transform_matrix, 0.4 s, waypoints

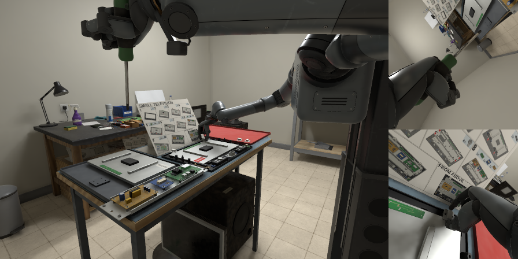R 588 -417 31, 3 -1 -100, 87 -49 3, 15, tips 17 24 124, 25 67 126, 6 44 75, -13 40 67. L 513 493 453, 88 45 -12, -44 89 13, 0, tips 23 -35 94, 25 -44 66, 6 -38 66, -13 -38 60. Base. Camera 195 796 370, 34 -91 -22, -94 -35 -1
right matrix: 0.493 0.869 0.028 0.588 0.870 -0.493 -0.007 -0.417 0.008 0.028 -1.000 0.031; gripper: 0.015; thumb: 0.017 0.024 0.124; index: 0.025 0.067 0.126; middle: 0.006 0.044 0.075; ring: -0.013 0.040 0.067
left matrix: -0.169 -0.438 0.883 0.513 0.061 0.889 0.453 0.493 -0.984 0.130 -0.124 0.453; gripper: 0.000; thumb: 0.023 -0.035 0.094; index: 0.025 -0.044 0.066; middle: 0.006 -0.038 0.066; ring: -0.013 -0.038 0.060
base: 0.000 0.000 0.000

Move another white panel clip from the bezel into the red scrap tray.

right matrix: 0.494 0.869 0.028 0.587 0.870 -0.494 -0.009 -0.416 0.006 0.029 -1.000 0.028; gripper: 0.000; thumb: 0.017 0.031 0.124; index: 0.025 0.062 0.125; middle: 0.006 0.043 0.075
left matrix: -0.171 -0.438 0.883 0.514 0.061 0.889 0.453 0.492 -0.983 0.131 -0.126 0.454; thumb: 0.023 -0.036 0.094; index: 0.025 -0.045 0.064; middle: 0.006 -0.037 0.060
base: 0.000 0.000 -0.001
